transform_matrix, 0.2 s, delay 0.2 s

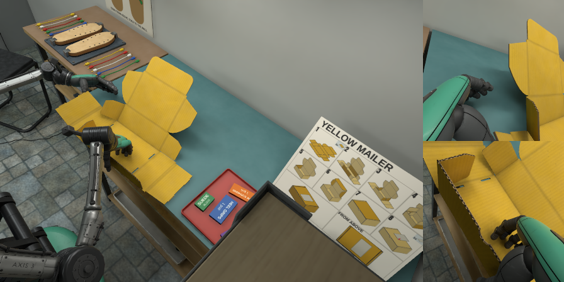R 458 -52 24, -17 -8 -98, 80 56 -18, 71, tips 15 6 125, 21 87 125, 4 97 123, -12 85 122, -27 86 110. L 586 230 48, 4 -90 -43, -100 -2 -5, 96, tips 14 11 123, 21 -106 124, 4 -106 125, -12 -107 122, -28 -104 102. Base. Camera 254 -634 826, 50 40 -76, 71 -70 10
right matrix: -0.569 0.805 -0.168 0.458 0.822 0.564 -0.081 -0.052 0.029 -0.184 -0.982 0.024; gripper: 0.071; thumb: 0.015 0.006 0.125; index: 0.021 0.087 0.125; middle: 0.004 0.097 0.123; ring: -0.012 0.085 0.122; little: -0.027 0.086 0.110
left matrix: -0.037 -0.998 0.042 0.586 -0.429 -0.023 -0.903 0.230 0.903 -0.051 -0.427 0.048; gripper: 0.096; thumb: 0.014 0.011 0.123; index: 0.021 -0.106 0.124; middle: 0.004 -0.106 0.125; ring: -0.012 -0.107 0.122; little: -0.028 -0.104 0.102
base: 0.000 0.000 0.000

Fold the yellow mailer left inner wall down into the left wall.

right matrix: -0.571 0.790 -0.225 0.452 0.820 0.562 -0.106 -0.057 0.043 -0.245 -0.968 0.008; gripper: 0.068; thumb: 0.015 0.007 0.125; index: 0.021 0.087 0.126; middle: 0.005 0.093 0.126; ring: -0.012 0.086 0.122
left matrix: 0.075 -0.978 -0.192 0.604 -0.511 0.128 -0.850 0.194 0.856 0.162 -0.490 0.054; thumb: 0.017 0.007 0.123; index: 0.021 -0.106 0.125; middle: 0.004 -0.107 0.125
